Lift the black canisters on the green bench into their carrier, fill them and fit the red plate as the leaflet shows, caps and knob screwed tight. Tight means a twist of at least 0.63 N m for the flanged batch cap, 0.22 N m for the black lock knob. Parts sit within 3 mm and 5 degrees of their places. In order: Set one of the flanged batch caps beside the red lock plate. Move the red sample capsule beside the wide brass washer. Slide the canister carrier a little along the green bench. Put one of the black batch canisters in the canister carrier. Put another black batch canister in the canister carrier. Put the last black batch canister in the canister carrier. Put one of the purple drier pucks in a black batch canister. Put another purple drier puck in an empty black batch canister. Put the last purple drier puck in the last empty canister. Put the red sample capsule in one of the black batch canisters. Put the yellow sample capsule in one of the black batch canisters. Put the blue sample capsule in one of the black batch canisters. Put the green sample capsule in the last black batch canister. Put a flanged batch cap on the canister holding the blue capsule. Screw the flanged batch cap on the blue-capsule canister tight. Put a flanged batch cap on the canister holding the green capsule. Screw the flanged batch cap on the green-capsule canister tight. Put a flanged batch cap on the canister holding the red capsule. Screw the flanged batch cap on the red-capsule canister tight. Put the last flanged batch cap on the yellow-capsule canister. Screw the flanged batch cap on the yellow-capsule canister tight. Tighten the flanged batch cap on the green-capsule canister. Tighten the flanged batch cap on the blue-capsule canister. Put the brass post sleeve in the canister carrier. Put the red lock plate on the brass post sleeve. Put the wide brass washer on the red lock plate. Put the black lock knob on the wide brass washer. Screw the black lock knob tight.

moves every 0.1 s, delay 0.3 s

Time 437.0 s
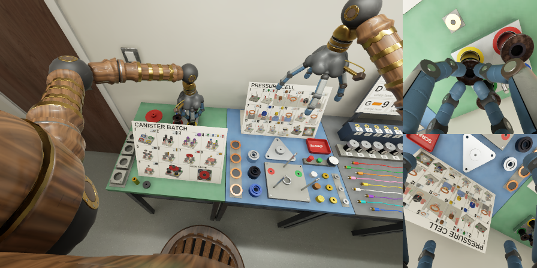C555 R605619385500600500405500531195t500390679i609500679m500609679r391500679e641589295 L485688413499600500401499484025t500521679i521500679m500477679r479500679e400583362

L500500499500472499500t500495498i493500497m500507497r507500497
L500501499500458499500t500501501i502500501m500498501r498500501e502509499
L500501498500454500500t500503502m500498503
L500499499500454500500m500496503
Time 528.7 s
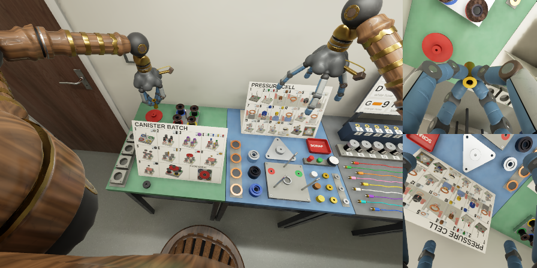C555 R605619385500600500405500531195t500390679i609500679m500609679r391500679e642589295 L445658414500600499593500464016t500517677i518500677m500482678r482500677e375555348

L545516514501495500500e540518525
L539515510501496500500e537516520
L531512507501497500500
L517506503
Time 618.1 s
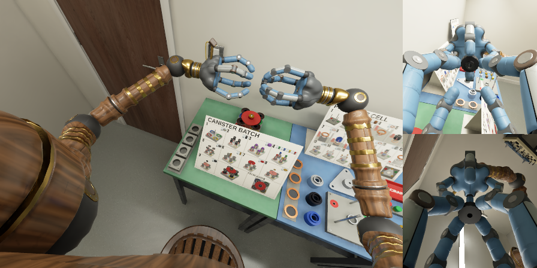C555 R558604379405500531469481407032t500474678i526499677m500526678r474500678e627645260 L541604384595500468482417447059t500539678i540500679m500461679r460500679e394624342

R500499498
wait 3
R501504503499499494500 L481498505503500506500t500506500i505500500m500495500r495500500
R502510507499497488500 L462498511505500513500e471463506
R502512509499496485500 L452497514505500516500e466452507
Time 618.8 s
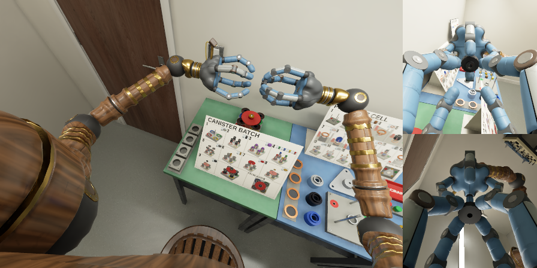C555 R558604379405500531469481407032t500474678i526499677m500526678r474500678e627645260 L542604384595500468482417447059t500539678i540500679m500461679r460500679e395624342

R502513511499496484500 L452497514505500517500m500498500e470451506
R503513511499496483500 L452497514506500517500e474452504
R504514510499496483500r516499492 L453497514506501517500e478452503
R504513510499496483500 L453498512506501517500e481454501
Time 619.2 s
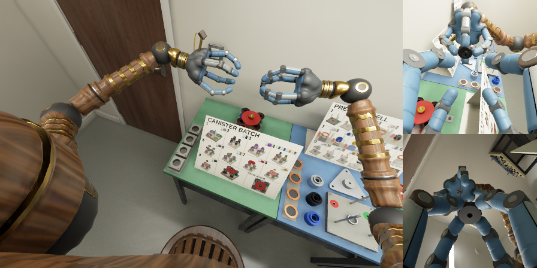C555 R559610383406520526471486405032t500474678i526499677m500526678r474500678e635634267 L523604390593523470500419441070t500545679i544500679m500456679r456500679e380605343

R504513510499497483500 L452498509506500518500e482455498
R503513510499497483500 L454499504505500518500e483456496
R503513510499496483500 L458500500505500517500e486459495
R503513510499496483500 L464500497506501517500e490461496
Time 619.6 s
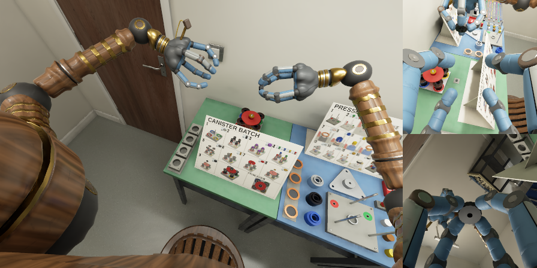C555 R561618388412544520474491404032t500474678i526499677m500526678r474499678e640621276 L501605396583548473520428434070t500545678i544500679m500455679r455500679e369586341

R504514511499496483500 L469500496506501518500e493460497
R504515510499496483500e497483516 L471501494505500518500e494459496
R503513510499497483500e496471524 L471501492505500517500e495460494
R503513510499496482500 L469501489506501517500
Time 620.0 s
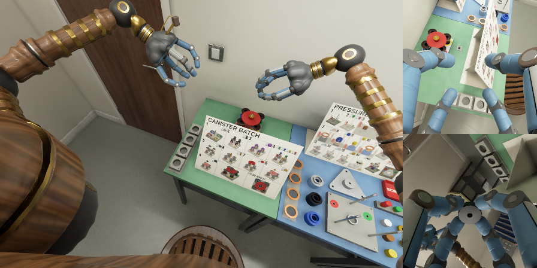C555 R563625393425565513479495402032t500474678i526499677m500526678r474499678e642608286 L484606396568570478537441428070t500545678i545500679m500455679r455500679e363568337

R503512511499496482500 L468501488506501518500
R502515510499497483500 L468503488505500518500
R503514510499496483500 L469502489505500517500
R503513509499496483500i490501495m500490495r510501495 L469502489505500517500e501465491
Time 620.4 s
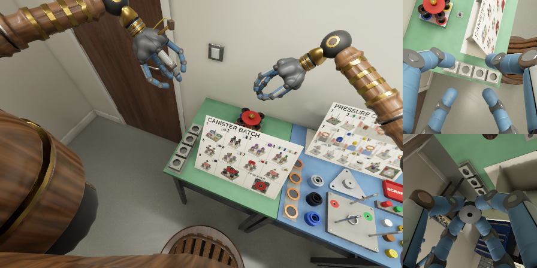C555 R565632398444583508484498401032t500474677i526499677m500526678r474499678e639595296 L469608393547587485550459424070t500545678i545500679m500455679r455500679e359551332

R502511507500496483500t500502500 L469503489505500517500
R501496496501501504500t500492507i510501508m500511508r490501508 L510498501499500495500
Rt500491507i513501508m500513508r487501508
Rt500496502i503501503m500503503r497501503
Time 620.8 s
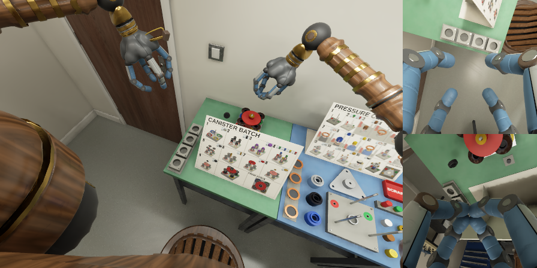C555 R566639403466594503490500400006t500486672i511499671m500511671r489499671e633586305 L453610389524597492559479422070t500545678i545500679m500455679r455500679e357536325

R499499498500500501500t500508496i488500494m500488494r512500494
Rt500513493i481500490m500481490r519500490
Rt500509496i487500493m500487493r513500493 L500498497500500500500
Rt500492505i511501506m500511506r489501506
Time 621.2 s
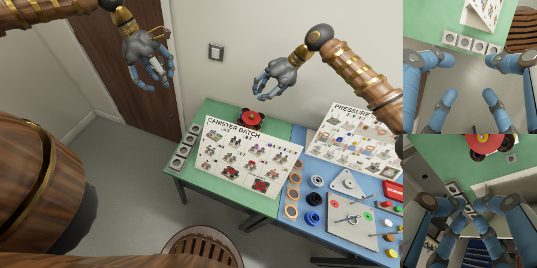C555 R566637401457590505488499401015t500481676i516500675m500516676r484500676e635590302 L459609390534594489556471422070t500545678i545500679m500455679r455500679e357542328

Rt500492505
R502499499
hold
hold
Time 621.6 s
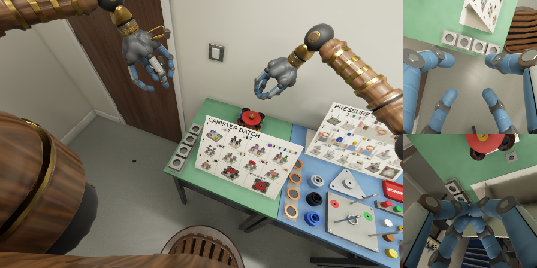C555 R566637401457590505488499401018t500480678i517500677m500518677r483500677e635590302 L460609390534594489556471422070t500545678i545500679m500455679r455500679e358542328

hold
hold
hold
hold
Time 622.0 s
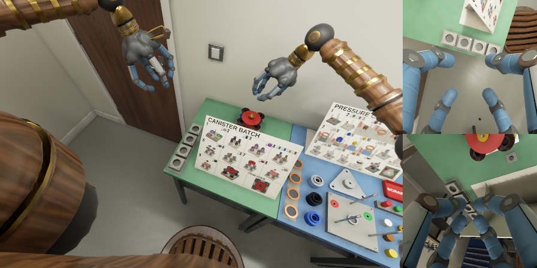C555 R566637401457590505488499401024t500478679i521500679m500522679r479500679e635590302 L459609390534594489556471422070t500545678i545500679m500455679r455500679e357542328

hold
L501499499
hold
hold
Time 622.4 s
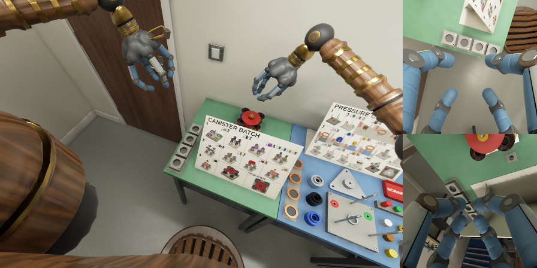C555 R566637401457590505488499401024t500478679i521500679m500522679r479500679e635590302 L460609390534594489556471422070t500545678i545500679m500455679r455500679e357542328

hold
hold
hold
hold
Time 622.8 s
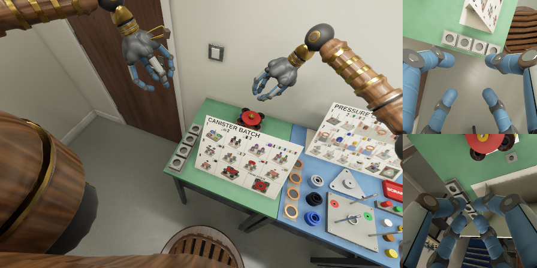C555 R566637401457590505488499401024t500478679i521500679m500522679r479500679e635590302 L460609390534594489556471422070t500545678i545500679m500455679r455500679e357542328

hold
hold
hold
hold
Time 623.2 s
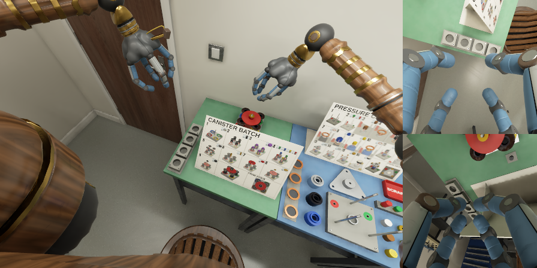C555 R566637401457590505488499401024t500478679i521500679m500522679r479500679e635590302 L460609390534594489556471422070t500545678i545500679m500455679r455500679e357542328

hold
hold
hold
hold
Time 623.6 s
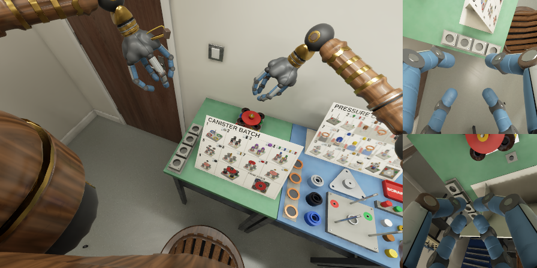C555 R566637401457590505488499401024t500478679i521500679m500522679r479500679e635590302 L460609390534594489556471422070t500545678i545500679m500455679r455500679e357542328

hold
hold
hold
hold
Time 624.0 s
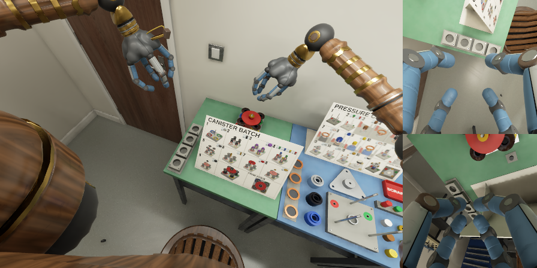C555 R566637401457590505488499401024t500478679i521500679m500522679r479500679e635590302 L460609390534594489556471422070t500545678i545500679m500455679r455500679e357542328

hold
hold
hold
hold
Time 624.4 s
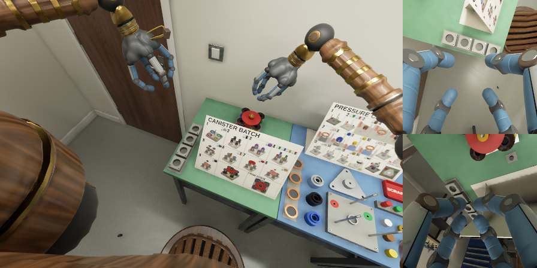C555 R566637401457590505488499401024t500478679i521500679m500522679r479500679e635590302 L460609390534594489556471422070t500545678i545500679m500455679r455500679e357542328

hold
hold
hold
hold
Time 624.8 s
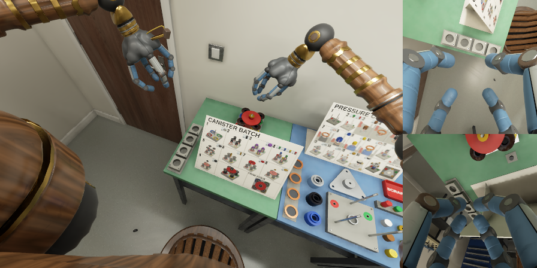C555 R566637401457590505488499401024t500478679i521500679m500522679r479500679e635590302 L460609390534594489556471422070t500545678i545500679m500455679r455500679e357542328

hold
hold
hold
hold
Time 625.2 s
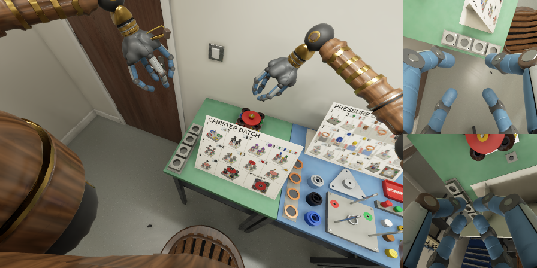C555 R566637401457590505488499401024t500478679i521500679m500522679r479500679e635590302 L460609390534594489556471422070t500545678i545500679m500455679r455500679e357542328

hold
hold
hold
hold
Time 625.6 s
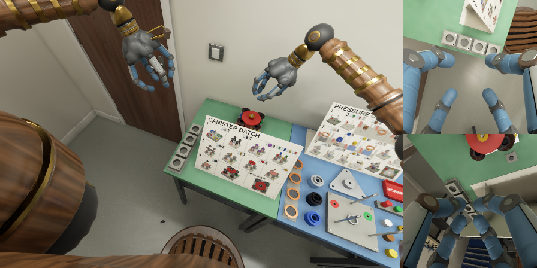C555 R566637401457590505488499401024t500478679i521500679m500522679r479500679e635590302 L460609390534594489556471422070t500545678i545500679m500455679r455500679e357542328

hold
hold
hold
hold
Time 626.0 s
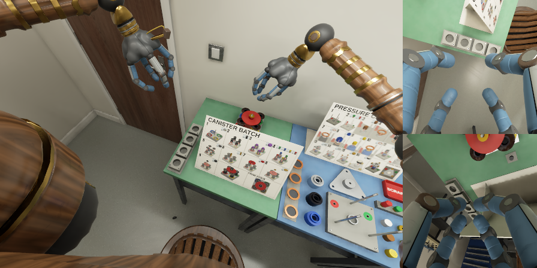C555 R566637401457590505488499401024t500478679i521500679m500522679r479500679e635590302 L460609390534594489556471422070t500545678i545500679m500455679r455500679e357542328

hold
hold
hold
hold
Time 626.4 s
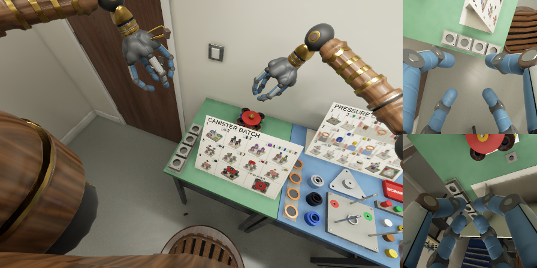C555 R566637401457590505488499401024t500478679i521500679m500522679r479500679e635590302 L460609390534594489556471422070t500545678i545500679m500455679r455500679e357542328

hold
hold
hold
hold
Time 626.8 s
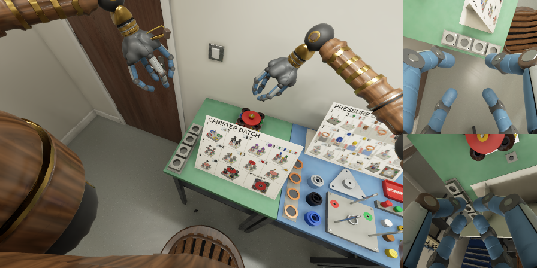C555 R566637401457590505488499401024t500478679i521500679m500522679r479500679e635590302 L460609390534594489556471422070t500545678i545500679m500455679r455500679e357542328

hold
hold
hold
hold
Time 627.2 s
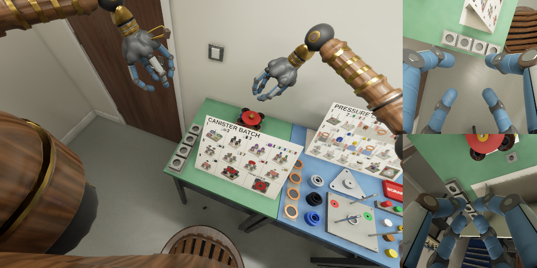C555 R566637401457590505488499401024t500478679i521500679m500522679r479500679e635590302 L460609390534594489556471422070t500545678i545500679m500455679r455500679e357542328

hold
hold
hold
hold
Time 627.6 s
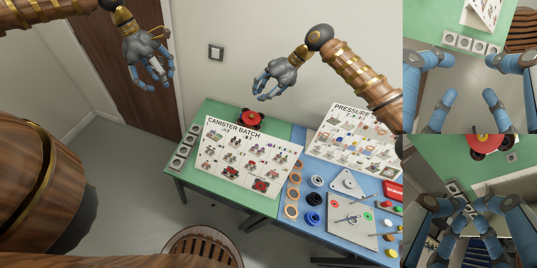C555 R566637401457590505488499401024t500478679i521500679m500522679r479500679e635590302 L460609390534594489556471422070t500545678i545500679m500455679r455500679e357542328

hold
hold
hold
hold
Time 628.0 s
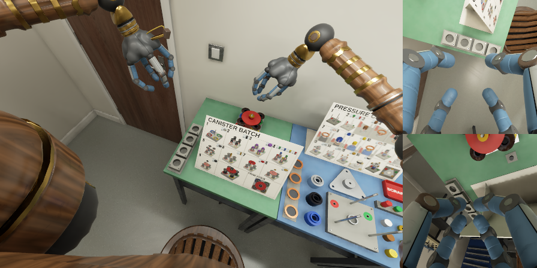C555 R566637401457590505488499401024t500478679i521500679m500522679r479500679e635590302 L460609390534594489556471422070t500545678i545500679m500455679r455500679e357542328

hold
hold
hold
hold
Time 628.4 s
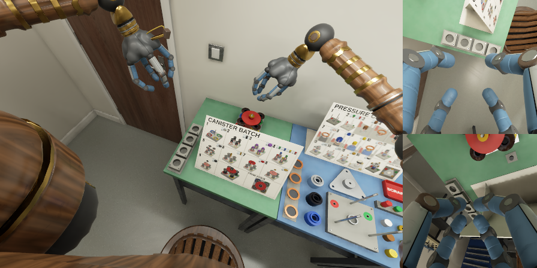C555 R566637401457590505488499401024t500478679i521500679m500522679r479500679e635590302 L460609390534594489556471422070t500545678i545500679m500455679r455500679e357542328

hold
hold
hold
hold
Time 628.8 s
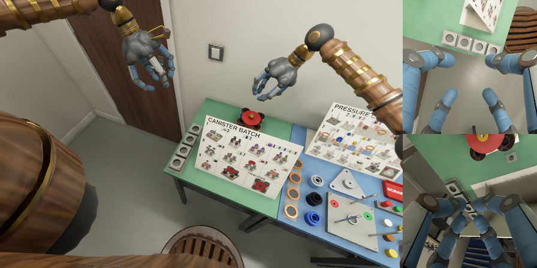C555 R566637401457590505488499401024t500478679i521500679m500522679r479500679e635590302 L460609390534594489556471422070t500545678i545500679m500455679r455500679e357542328

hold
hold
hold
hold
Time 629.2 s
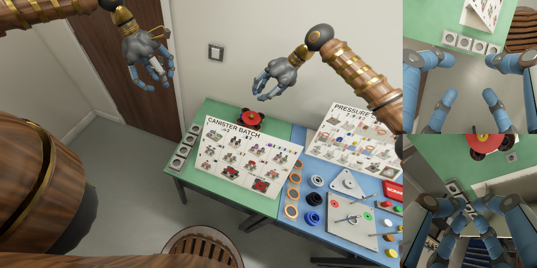C555 R566637401457590505488499401024t500478679i521500679m500522679r479500679e635590302 L460609390534594489556471422070t500545678i545500679m500455679r455500679e357542328

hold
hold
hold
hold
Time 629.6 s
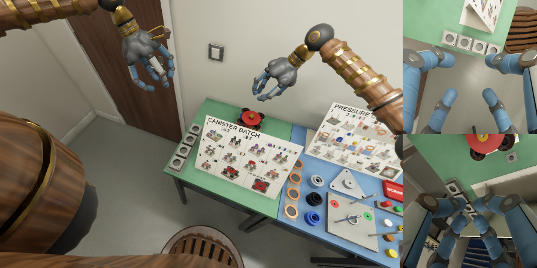C555 R566637401457590505488499401024t500478679i521500679m500522679r479500679e635590302 L460609390534594489556471422070t500545678i545500679m500455679r455500679e357542328

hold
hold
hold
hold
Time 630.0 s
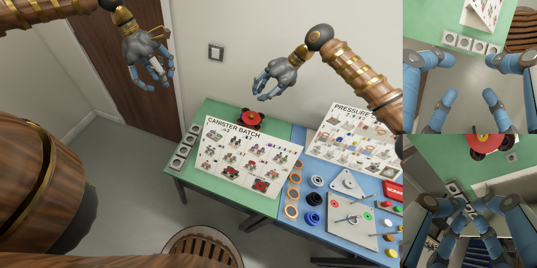C555 R566637401457590505488499401024t500478679i521500679m500522679r479500679e635590302 L460609390534594489556471422070t500545678i545500679m500455679r455500679e357542328

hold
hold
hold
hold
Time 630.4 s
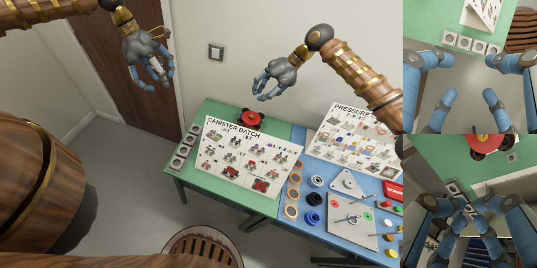C555 R566637401457590505488499401024t500478679i521500679m500522679r479500679e635590302 L460609390534594489556471422070t500545678i545500679m500455679r455500679e357542328

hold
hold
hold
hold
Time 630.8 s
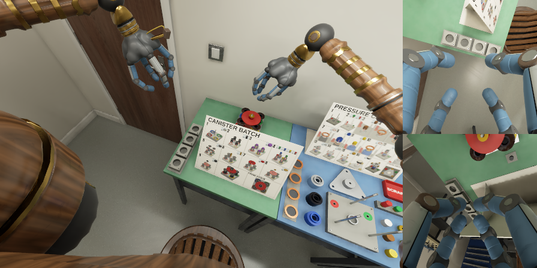C555 R566637401457590505488499401024t500478679i521500679m500522679r479500679e635590302 L460609390534594489556471422070t500545678i545500679m500455679r455500679e357542328

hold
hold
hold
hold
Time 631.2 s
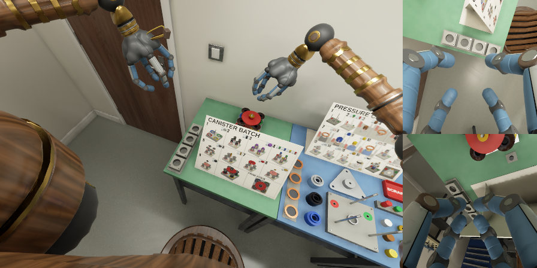C555 R566637401457590505488499401024t500478679i521500679m500522679r479500679e635590302 L460609390534594489556471422070t500545678i545500679m500455679r455500679e357542328

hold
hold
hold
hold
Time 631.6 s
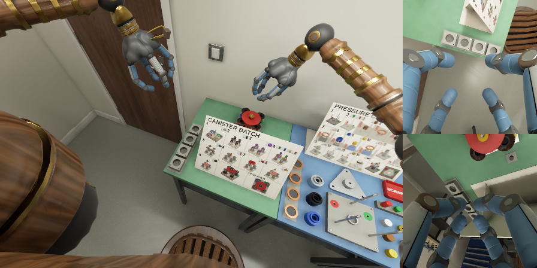C555 R566637401457590505488499401024t500478679i521500679m500522679r479500679e635590302 L460609390534594489556471422070t500545678i545500679m500455679r455500679e357542328

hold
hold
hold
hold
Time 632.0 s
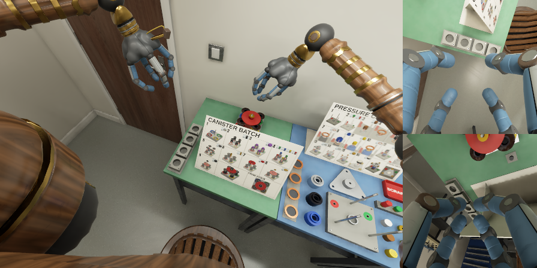C555 R566637401457590505488499401024t500478679i521500679m500522679r479500679e635590302 L460609390534594489556471422070t500545678i545500679m500455679r455500679e357542328

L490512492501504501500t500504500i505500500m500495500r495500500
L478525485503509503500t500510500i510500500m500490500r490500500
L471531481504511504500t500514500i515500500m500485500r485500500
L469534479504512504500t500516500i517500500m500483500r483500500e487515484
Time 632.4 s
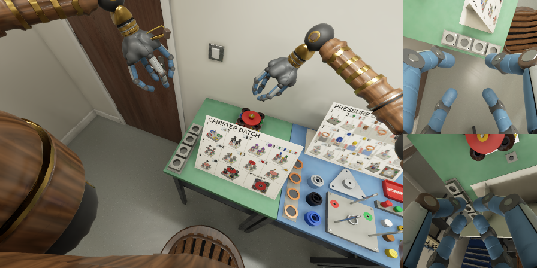C555 R566637401457590505488499401024t500478679i521500679m500522679r479500679e635590302 L458611389533594489554472421072t500546679i545500679m500455679r455500679e356544327

L468535479503512504500t500517500i518500500m500482500r482500500e488512483
L469535480503512505500t500517500i518500500m500482500r482500500
L469536480504512505500t500518500i519500500m500481500r481500500
L469535480504512505500t500514500i515500500m500485500r485500500
